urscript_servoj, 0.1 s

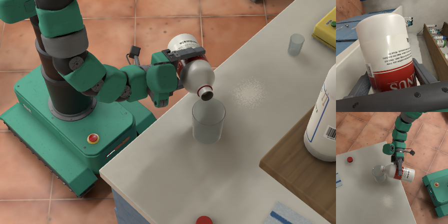R joints 28 20 -2 23 -102 -28 109, 626 28 118, 30 93 -23, -8 26 96, 79. Torso joints 400. Camera 1157 -602 1171, -39 38 -84, 72 70 -1
servoj([0.4965, 0.3541, -0.0288, 0.3977, -1.7802, -0.4849, 1.8963])
rq_move(72)
set_torso([0.400])

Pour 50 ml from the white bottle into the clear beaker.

servoj([0.4970, 0.3529, -0.0287, 0.3991, -1.7790, -0.4846, 1.9053])
rq_move(96)
